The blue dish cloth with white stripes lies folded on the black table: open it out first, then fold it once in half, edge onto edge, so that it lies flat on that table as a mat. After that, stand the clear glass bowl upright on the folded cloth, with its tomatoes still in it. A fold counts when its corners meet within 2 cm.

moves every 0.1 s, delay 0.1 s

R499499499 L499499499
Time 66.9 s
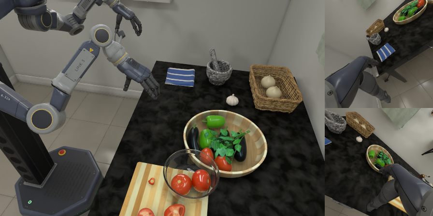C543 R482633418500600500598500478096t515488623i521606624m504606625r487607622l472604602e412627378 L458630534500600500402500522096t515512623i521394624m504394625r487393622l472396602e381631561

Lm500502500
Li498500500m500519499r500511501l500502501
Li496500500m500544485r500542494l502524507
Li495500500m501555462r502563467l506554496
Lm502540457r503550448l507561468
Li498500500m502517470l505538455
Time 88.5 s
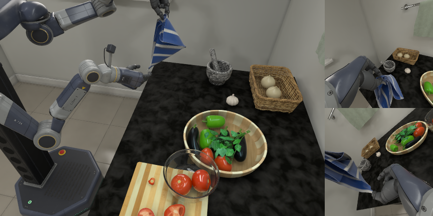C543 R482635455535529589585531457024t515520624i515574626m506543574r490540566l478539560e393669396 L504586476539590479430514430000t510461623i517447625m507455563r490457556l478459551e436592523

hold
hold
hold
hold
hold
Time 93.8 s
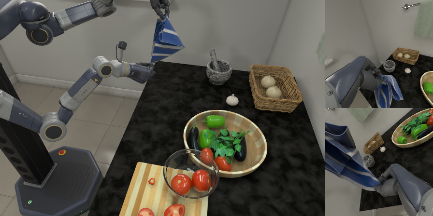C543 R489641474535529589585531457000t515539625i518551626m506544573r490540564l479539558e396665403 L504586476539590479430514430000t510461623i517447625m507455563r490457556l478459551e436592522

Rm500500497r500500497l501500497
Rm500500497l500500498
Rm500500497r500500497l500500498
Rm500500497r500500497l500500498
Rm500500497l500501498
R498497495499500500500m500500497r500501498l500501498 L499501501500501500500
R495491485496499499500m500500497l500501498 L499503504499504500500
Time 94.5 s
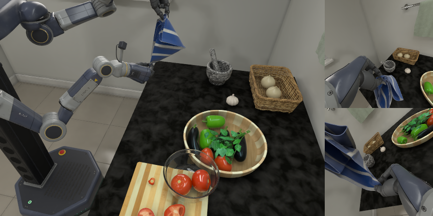C543 R489641473535529589585531457000t515539625i517551626m506544566r491540558l479540553e396665403 L504586476539590479430514430000t510461623i517447625m507455563r490457556l478459551e436592522

R492485475493497498500 L499506508499507500500
R490479467490496498500m500501498r499501499l500501499 L498509511498510499500
R489475462487496498500 L498510512497512499500
R490473463485495497500r499501499 L499510513497513500500
R491472468484494497500r500502499 L499510511497513500500
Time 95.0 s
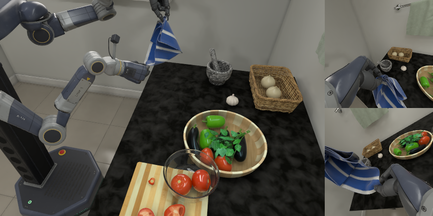C543 R485632457531544584588520457000t515539625i517551626m506545563r490542557l478541551e399663397 L505591481535589470419512442000t510461623i517447625m507455563r490457556l478459551e433599531

R493471475484494497500 L498510508497512499500
R496471482484494497500 L497509506497511499500
R497472486484494497500 L498507505498510500500
R498473487483495497500 L498507504498510500500
R499473489483495497500e517468491 L498507503498509500500
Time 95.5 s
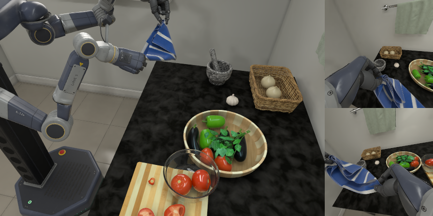C543 R482618445526566570593502463000t515539625i517551626m506545563r490543556l478542551e409650391 L504596485527587459409510461000t511461623i517447625m507455563r490457556l478459551e430610538

R500473491484494497500e516466492 L498506503498509500500
R501473493484494497500 L497506502498509500500
R501471495484495497500 L497506502498509499500
R501469498484495496500 L497507501498509499500
R501467501484494496500 L497508501498510500500
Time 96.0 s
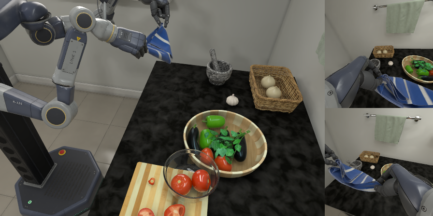C543 R483603441524584548596487475000t515539625i517551626m506545563r490543556l478542551e417631389 L503600487520585451403509477000t511461623i517447625m507455563r490457556l478459551e428617541

R502465503484494497500 L497509500497511500500
R503462505485495497500 L496510499497511500500
R504461509485495496500 L496509498498512499500
R504464509486496496500 L497508498498511499500
R503472508490497497500 L497507498498508500500
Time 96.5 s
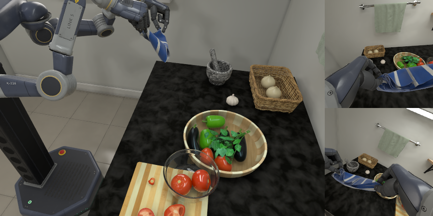C543 R486584443525594524597477491000t515539625i517551626m506545563r490543556l478542551e420607394 L502606486509583444400509498000t511461623i517447625m507455563r490457556l478459551e426624541

R501481505494498498500 L497504498499505500500
R500491501497499499500 L498501498499503500500
hold
hold
hold
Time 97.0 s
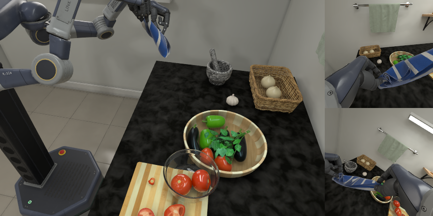C543 R487577445526595516597474495000t515539625i517551626m506545563r490543556l478542551e419597398 L501608486505581442401509505000t511461623i517447625m507455563r490457556l478459551e426627541

hold
hold
hold
Lt505490496i502509496m500500501r500500501l500500501
Lt504503500i499495500m500500504r500501504l501502503
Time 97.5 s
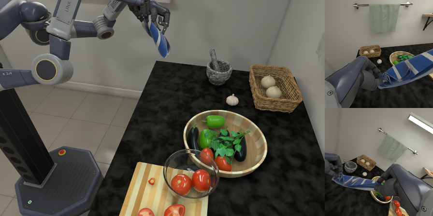C543 R487577445526595517596474495000t515539625i517551626m506545563r490543556l478542551e419597398 L501608486505581442401509505000t511461623i517447625m507455563r490457556l478459551e426627541

Lt503514501i498484501m500502509r500502508l501502504
Lt502516501i497481501m500501506r500501505l501502507
Lt501513501
Li499495500m500500502r500500502
Lt500502500i500499500
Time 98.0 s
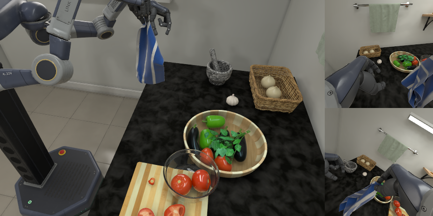C543 R487578445526595517596474495000t514539625i517551626m506545563r490543556l478542551e419597398 L501608486505581442401509504020t515477624i515429625m507456571r490459563l479461559e426627541

Lm500500502r500500502
Lm499500502r500500502
hold
Lr500501501
hold
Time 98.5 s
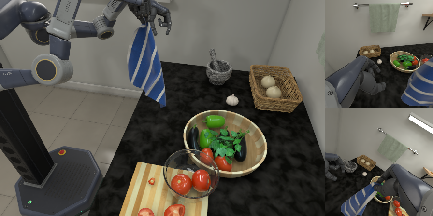C543 R487578445526595517596474495000t514539625i517551626m506545563r490543556l478542551e419597398 L501608486505581442401509505021t515478624i515428625m506457574r490459566l479461559e426627541

hold
hold
L500502510497502501500t500502500i500498500e496502504
L501505520493504502500t500503500
L499510518489505503500i500498500
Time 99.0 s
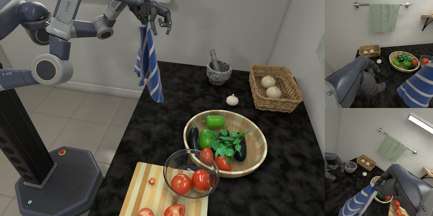C543 R487577445526595517596474495000t514539625i517551626m506545563r490543556l478542551e419597398 L502608489503579439401508506022t515479624i515427626m506457574r490460566l479461559e425627542

L495516509487506504500
L492525502486507505500
L490532497486507505500
L488537495486506505500
L487537493488505504500
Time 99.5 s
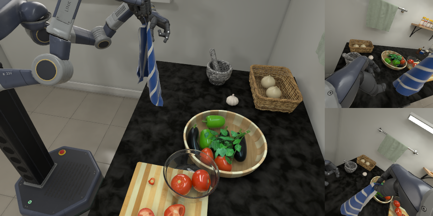C543 R487578445526595517596474495000t514539625i517551626m506545563r490543556l478542551e419597398 L498621492488561422401502517025t515481624i515426626m506457574r490460566l479461559e421641540

L490530493491504503500e487525493
L493521494494503502500
L495510496
L497502498
hold
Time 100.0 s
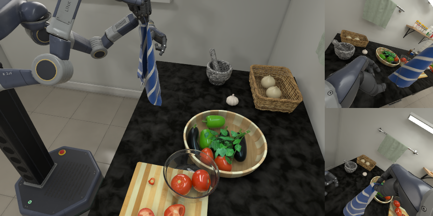C543 R487577445526595517596474495000t514539625i517551626m506545563r490543556l478542551e419597398 L494633489481550416402501522025t515481624i515426626m506457574r490460566l479461559e414653537

hold
hold
hold
hold
hold
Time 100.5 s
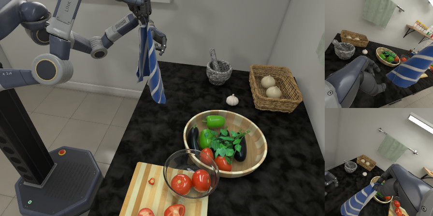C543 R487578445526595517596474495000t514539625i517551626m506545563r490543556l478542551e419597398 L494633489481550416402500522025t515481624i515426626m506457574r490460566l479461559e414653537

hold
hold
hold
hold
hold
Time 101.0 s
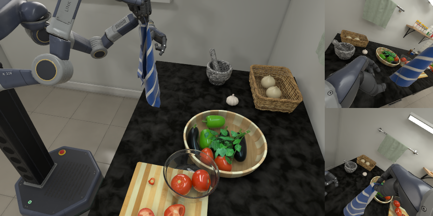C543 R487578445526595517596474495000t514539625i517551626m506545563r490543556l478542551e419597398 L494633489481551416402500522025t515481624i515426626m506457574r490460566l479461559e414653537

hold
hold
hold
hold
hold
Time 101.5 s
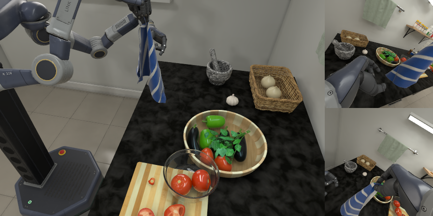C543 R487577445526595517596474495000t514539625i517551626m506545563r490543556l478542551e419597398 L494633489481551416402500522025t515481624i515426626m506457574r490460566l479461559e414653537

hold
hold
hold
hold
hold
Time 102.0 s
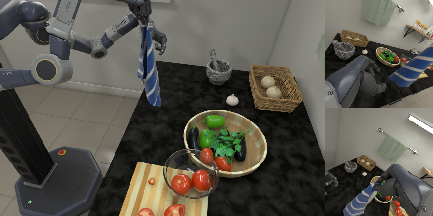C543 R487577445526595517596474495000t514539625i517551626m506545563r490543556l478542551e419597398 L494633489481551416402500522025t515481624i515426626m506457574r490460566l479461559e414653537

hold
hold
hold
hold
hold
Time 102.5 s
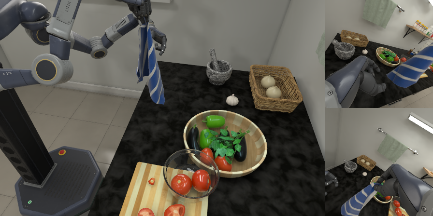C543 R487578445526595517596474495000t514539625i517551626m506545563r490543556l478542551e419597398 L494633489481551416402500522025t515481624i515426626m506457574r490460566l479461559e414653537

hold
hold
hold
hold
hold
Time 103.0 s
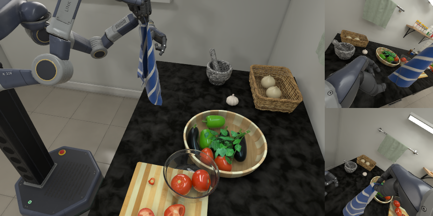C543 R487577445526595517596474495000t514539625i517551626m506545563r490543556l478542551e419597398 L494633489481551416402500522025t515481624i515426626m506457574r490460566l479461559e414653537

hold
hold
hold
hold
hold
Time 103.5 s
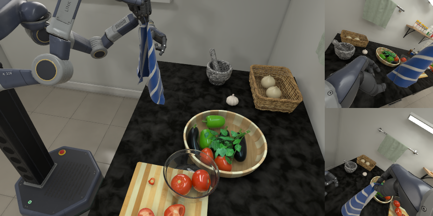C543 R487577445526595517596474495000t514539625i517551626m506545563r490543556l478542551e419597398 L494633489481551416402500522025t515481624i515426626m506457574r490460566l479461559e414653537

hold
hold
hold
hold
hold
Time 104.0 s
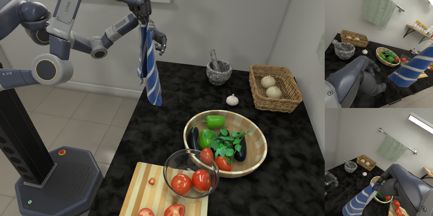C543 R487578445526595517596474495000t514539625i517551626m506545563r490543556l478542551e419597398 L494633489481551416402500522025t515481624i515426626m506457574r490460566l479461559e414653537

hold
hold
hold
hold
hold
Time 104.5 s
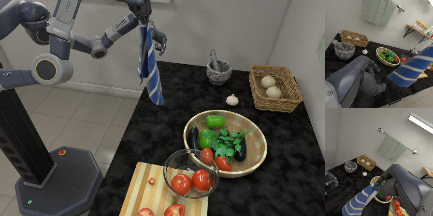C543 R487577445526595517596474495000t514539625i517551626m506545563r490543556l478542551e419597398 L494633489481551416402500522025t515481624i515426626m506457574r490460566l479461559e414653537

hold
hold
hold
hold
hold
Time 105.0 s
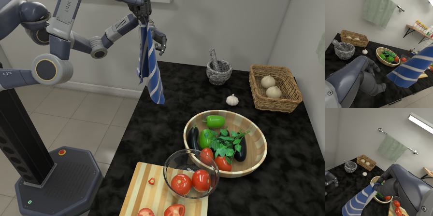C543 R487577445526595517596474495000t514539625i517551626m506545563r490543556l478542551e419597398 L494633489481551416402500522025t515481624i515426626m506457574r490460566l479461559e414653537

hold
hold
hold
hold
hold
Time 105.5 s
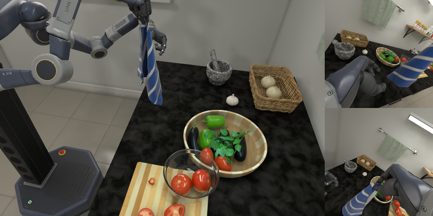C543 R487578445526595517596474495000t514539625i517551626m506545563r490543556l478542551e419597398 L494633489481551416402500522025t515481624i515426626m506457574r490460566l479461559e414653537

hold
hold
hold
hold
hold
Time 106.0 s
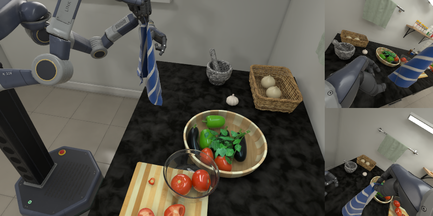C543 R487578445526595517596474495000t514539625i517551626m506545563r490543556l478542551e419597398 L494633489481551416402500522025t515481624i515426626m506457574r490460566l479461559e414653537

hold
hold
hold
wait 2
R498499499496497500500
R497499499492494500500
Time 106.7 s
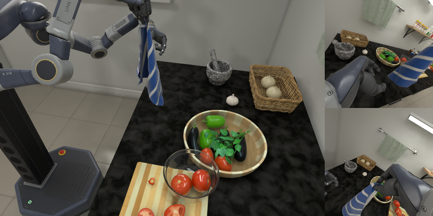C543 R487578445526595517596474495000t514539625i517551626m506545563r490543556l478542551e419597398 L494633489481551416402500522025t515481624i515426626m506457574r490460566l479461559e414653537

R496499499489493499500
R496500498487491499500
R496499498486490499500
R496499499486490499500
R496500499486490499500e498493497
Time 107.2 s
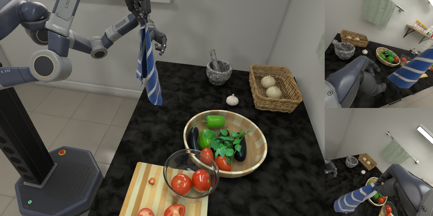C543 R486578444526597500595474515000t514539625i517551626m506545563r490543556l478542551e418594399 L494633489481551416402500522025t515481624i515426626m506457574r490460566l479461559e414653537

R495500498486490499500e499493498
R495499498485490498500
R495499499485490498500
R496500499486490499500
R496500498486490500500
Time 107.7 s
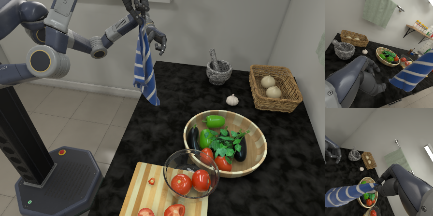C543 R485577443530593478590480540000t514539625i517551626m506545563r490543556l478542551e418591398 L494633489481551416402500522025t515481624i515426626m506457574r490460566l479461559e414653537

R495500498486490499500
R495500498486490499500
R495500498485490499500
R495500498485490499500
R495501498486490499500
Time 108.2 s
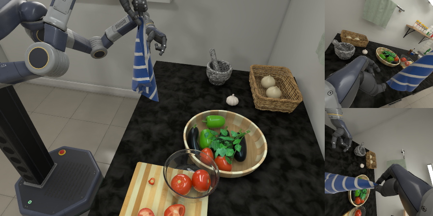C543 R483578442537583460580493560000t514539625i517551626m506545563r490543556l478542551e417590399 L494633489481551416402500522025t515481624i515426626m506457574r490460566l479461559e414653537

R495501497486490499500
R495501497486491499500
R496500498488491499500
R496500498491493499500
R497500498493496500500
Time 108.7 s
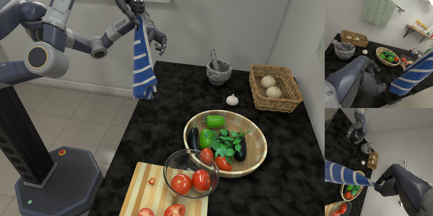C543 R482578441548570447567510573000t514540625i517551626m506545563r490543556l478542551e417589398 L494633489481551416402500522025t515481624i515426626m506457574r490460566l479461559e414653537

R498500498496498500500
R498499499
hold
hold
hold
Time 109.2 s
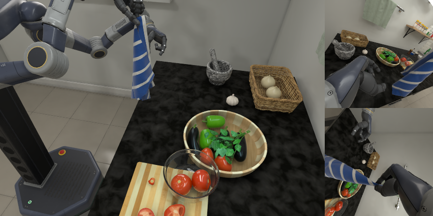C543 R482578441550566444564515575000t514540625i517551626m506545563r490543556l478542551e417589397 L494633489481551416402500522025t515481624i515426626m506457574r490460566l479461559e414653537

hold
hold
hold
hold
hold
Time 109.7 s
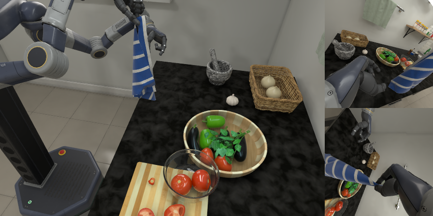C543 R482578441550566444564515575000t514540625i517551626m506545563r490543556l478542551e417589397 L494633489481551416402500522025t515481624i515426626m506457574r490460566l479461559e414653537

hold
hold
hold
hold
hold
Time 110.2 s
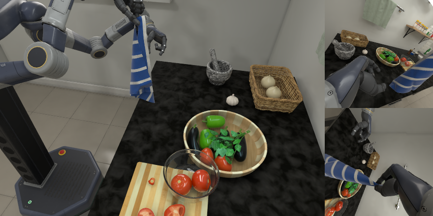C543 R482578441550566444564515575000t514540625i517551626m506545563r490543556l478542551e417589397 L494633489481551416402500522025t515481624i515426626m506457574r490460566l479461559e414653537

hold
hold
hold
hold
hold
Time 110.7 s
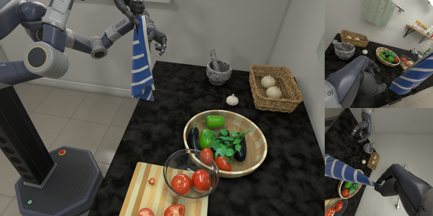C543 R482578441550566444564515575000t514540625i517551626m506545563r490543556l478542551e417589397 L494633489481551416402500522025t515481624i515426626m506457574r490460566l479461559e414653537

hold
hold
hold
hold
hold
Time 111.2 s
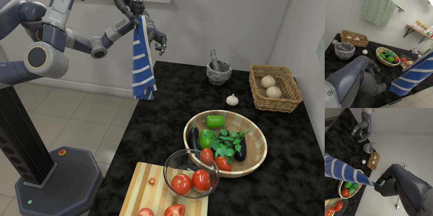C543 R482578441550566444564515575000t514540625i517551626m506545563r490543556l478542551e417589397 L494633489481551416402500522025t515481624i515426626m506457574r490460566l479461559e414653537

hold
hold
hold
hold
hold
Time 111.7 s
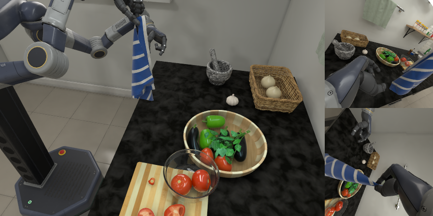C543 R482578441550566444564515575000t514540625i517551626m506545563r490543556l478542551e417589397 L494633489481551416402500522025t515481624i515426626m506457574r490460566l479461559e414653537

hold
hold
hold
hold
hold
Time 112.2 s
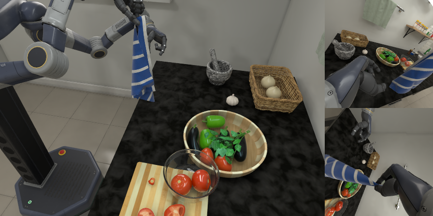C543 R482578441550566444564515575000t514540625i517551626m506545563r490543556l478542551e417589397 L494633489481551416402500522025t515481624i515426626m506457574r490460566l479461559e414653537

hold
R497499499500495500500 L499500496499500501500
R496499499501489501500 L499501493498501501500
R496499498501485501500 L498501491498501501500
R496499499501483501500 L498501490497501500500
R496499499501483502500e501506487 L498502490497501500500
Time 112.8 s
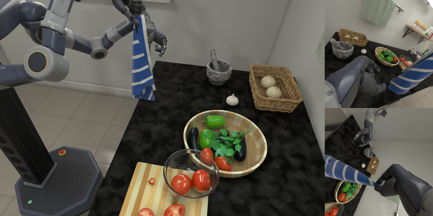C543 R481578441557567452553515584000t514540625i517551626m506545563r490543556l478542551e418592394 L494634487480548415403500523025t515481624i515426626m506457574r490460566l479461559e415654536

R496499500501482502500 L498502491497501501500t500499500i500501500
R497499500502482501500 L498501491497501501500
R497500499502483502500 L498502490497501501500
R497499498501483502500 L498502489497501501500
R497499499501482501500 L498502490497501501500
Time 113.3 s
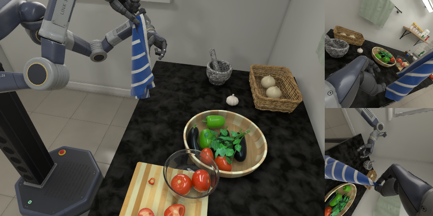C543 R480578442567570475522514597000t514540625i517551626m506545563r490543556l478542551e419595388 L494635482477543412403500525024t515480624i515426626m506457574r490460566l479461559e414657533

R496499499501482501500 L498501490498502500500
R497499499501482502500 L498501490498502500500t500499500i500502500
R497500499501483502500 L498502490497501501500i500501500
R497500499501483502500 L498502490497501501500
R497499499501483502500 L498502490497501501500
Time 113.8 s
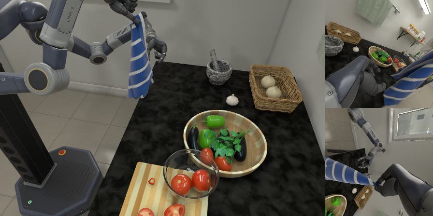C543 R480578443569572500488512598000t514540625i517551626m506545563r490543556l478542551e419597387 L493636477475538411404500527023t515479624i515427626m506457574r490460566l479461559e414659530

R497499500501482501500 L499502490497501501500
R498499500501482501500 L498502491497501501500
R498499499501484502500 L498501491497501500500
R498499499501487502500 L498500492498501500500
R498500499501491501500 L498500494
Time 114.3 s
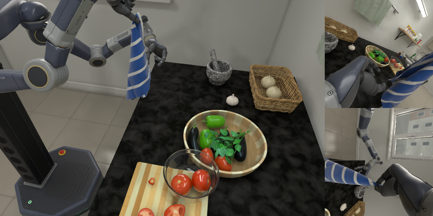C543 R479578444563574523456509589000t514540625i517551626m506545563r490543556l478542551e418594389 L493637471472532410404500529022t515479624i515427626m506457574r490460566l479461559e414661527

R498499499500495500500 L499500497499500500500
hold
hold
L498499499
hold
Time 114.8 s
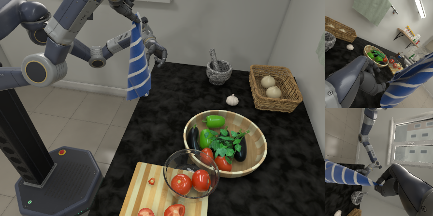C543 R479578444560574529448509585000t514540625i517551626m506545563r490543556l478542551e418591391 L493637470472531409405500530022t515479624i515427626m506457574r490460566l479461559e414661526

hold
hold
hold
hold
hold
